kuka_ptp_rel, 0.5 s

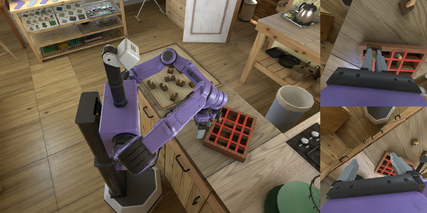R joints 170 31 41 106 4 -107 77, 392 -161 336, 0 0 -100, 0 100 0, 94. L joints 122 5 60 75 -24 -92 44, 521 -17 151, -1 1 -100, 65 76 0, 14. Torso joints 760. Base. Camera 180 -664 1067, 6 66 -75, 100 -10 0

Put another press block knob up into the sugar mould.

R: PTP_REL {A1 0.05, A2 -0.07, A3 0.04, A4 -0.06, A5 0.12, A6 -0.08, A7 0.06}
L: PTP_REL {A1 -4.95, A2 -6.68, A3 -1.98, A4 -9.41, A5 -0.04, A6 1.52, A7 1.39}
L: GRIP(8.8)
